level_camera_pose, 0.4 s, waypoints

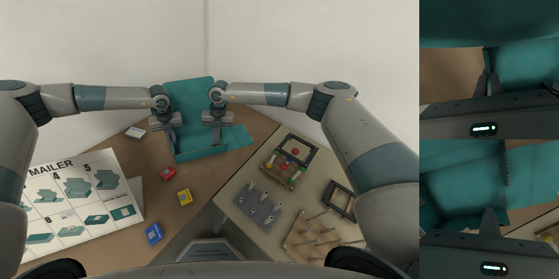R 29 573 453, -3 99 -15, 100 2 -6, 0. L -180 579 462, 0 100 0, 96 0 28, 9. Base. Head -2 50. Camera 625, 0 77 64, 100 0 0
R507643363497599485600502494000 L455645366500600500596500528009 B500500500 E500500

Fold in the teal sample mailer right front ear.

R510630372492599485600507497000 L455645366500600500596500528007
